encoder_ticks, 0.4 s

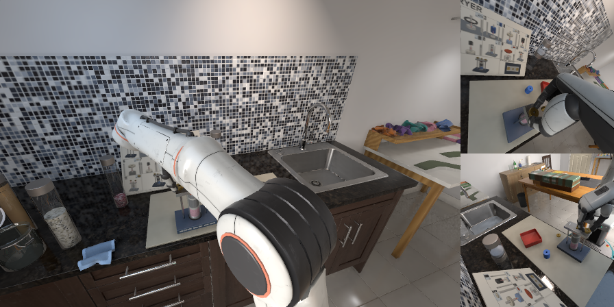R joints -30 12 82 -62 90 50, 629 190 195, -1 0 -100, 75 -66 0, 10, tips 21 46 176, 22 89 178, 9 64 89, -14 60 80, -31 59 73. Torso joints 430. Camera 30 136 618, 86 -20 -46, -23 -97 0
1708,2187,2983,1337,3071,2621,10,21,46,176,22,89,178,9,64,89,-14,60,80,-31,59,73,430

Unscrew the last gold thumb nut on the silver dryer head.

1712,2174,2998,1354,3039,2604,0,26,75,166,27,60,167,9,64,89,-14,61,79,-30,59,73,430
